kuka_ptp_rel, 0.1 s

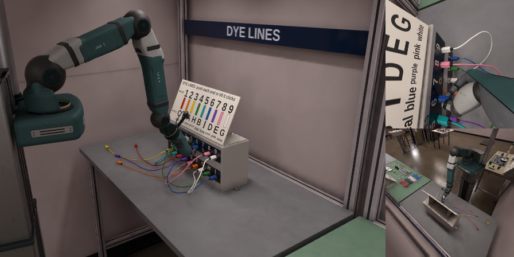R joints -16 62 112 -30 133, 592 170 148, 65 65 -40, 9 -58 -81, 0, tips 15 36 123, 16 58 125, 6 44 65. Torso joints 904. Base. Camera 90 -1151 737, 33 88 -34, 93 -36 -1

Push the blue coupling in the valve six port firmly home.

PTP_REL {A1 0.03, A2 0.13, A3 -0.48, A4 0.38, A5 -0.03}
